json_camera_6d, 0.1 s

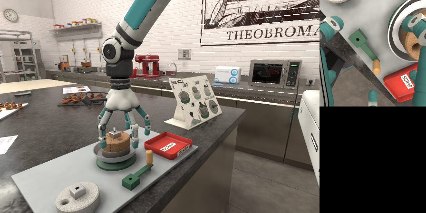R -115 88 583, 0 96 27, 59 -22 78, 135, tips 0 -76 147, 72 -24 147, 44 61 147, -44 61 147, -72 -23 147. Camera 411, -1 -96 -27
{"arm": {"position": [-0.115, 0.088, 0.583], "rotation": [-0.806, -0.155, 0.571, 0.592, -0.218, 0.776], "gripper": 0.135, "thumb": [0.000, -0.076, 0.147], "index": [0.072, -0.024, 0.147], "middle": [0.044, 0.061, 0.147], "ring": [-0.044, 0.061, 0.147], "little": [-0.072, -0.023, 0.147]}}

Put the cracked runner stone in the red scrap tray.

{"arm": {"position": [-0.128, 0.069, 0.605], "rotation": [-0.793, -0.163, 0.587, 0.609, -0.222, 0.761], "gripper": 0.136, "thumb": [0.000, -0.076, 0.147], "index": [0.072, -0.024, 0.146], "middle": [0.044, 0.061, 0.147], "ring": [-0.045, 0.062, 0.147], "little": [-0.072, -0.023, 0.147]}}
